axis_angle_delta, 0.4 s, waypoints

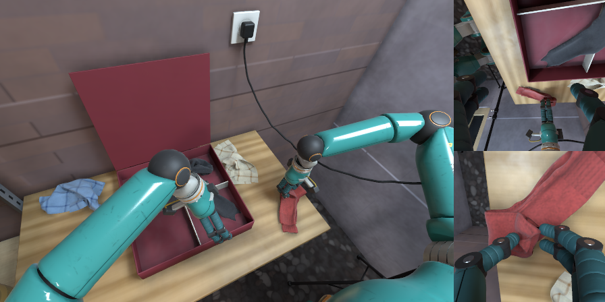R 475 -151 783, 1 -8 -100, -10 99 -8, 25, tips 0 -22 146, 12 21 147, -12 21 147. L 440 154 916, -7 -40 -91, 99 -17 -1, 109, tips 0 64 146, 12 -63 147, -12 -63 146. Base. Camera 224 278 1447, 56 -34 -75, -43 -90 8

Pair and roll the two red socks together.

right position: -0.1 0.3 -0.9; rotation: 1.00 0.10 0.00 12.9; gripper: 3.7; thumb: 0.0 -0.6 0.0; index: 0.0 0.6 0.0; middle: 0.0 0.6 0.0
left position: 0.0 0.0 0.0; gripper: 11.0; thumb: 0.0 0.0 0.0; index: 0.0 0.0 0.0; middle: 0.0 -0.1 0.1
